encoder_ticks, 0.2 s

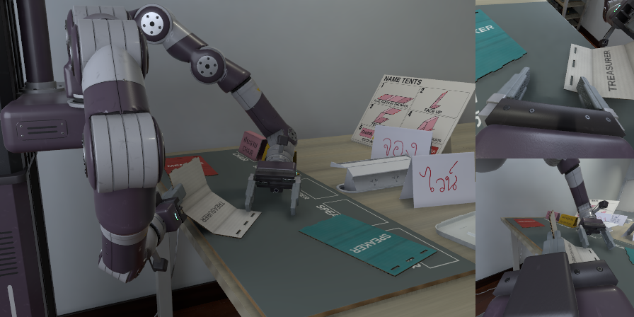R joints 89 98 21 103 -140 -66 -44, 192 -133 89, 58 79 18, 73 -61 30, 2. L joints -20 78 38 27 -118 -73 -142, 406 -138 31, -46 -73 -51, -84 54 -1, 94. Torso joints 730. Base. Camera 29 -977 400, 32 91 -27, 94 -33 0
3063,3164,2292,3222,459,1293,1542,2,1819,2930,2475,2358,700,1218,431,94,730,0,0,2048

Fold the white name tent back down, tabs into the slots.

3053,3152,2289,3241,489,1275,1621,0,1819,2929,2478,2357,701,1223,424,94,730,0,0,2048
